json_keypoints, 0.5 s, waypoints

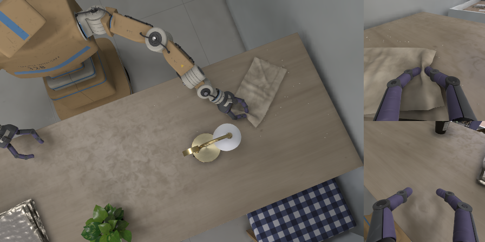R 486 -142 836, 56 44 -70, 62 -79 0, 50, tips 0 -33 146, 0 33 146. L 657 724 763, 61 61 -50, 70 -71 0, 6, tips 0 8 147, 0 -14 147. Camera 772 382 1937, -16 6 -99, 36 93 0
{"right": {"points": [418.9, -194.9, 920.0, 465.0, -114.4, 836.4, 508.0, -169.3, 836.3], "thumb": [0.0, -33.4, 145.6], "index": [0.0, 33.0, 146.3]}, "left": {"points": [583.0, 651.2, 823.2, 665.7, 715.1, 762.9, 647.6, 733.5, 763.0], "thumb": [0.0, 8.4, 146.7], "index": [0.0, -14.1, 147.0]}}

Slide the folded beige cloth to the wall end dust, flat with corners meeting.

{"right": {"points": [418.7, -194.7, 920.3, 464.7, -114.0, 836.6, 507.9, -169.2, 836.5], "thumb": [0.0, -33.6, 145.6], "index": [0.0, 32.7, 146.1]}, "left": {"points": [582.5, 652.1, 820.8, 663.1, 717.8, 760.1, 649.0, 732.1, 760.1], "thumb": [0.0, -6.2, 141.4], "index": [0.0, 2.3, 140.2]}}
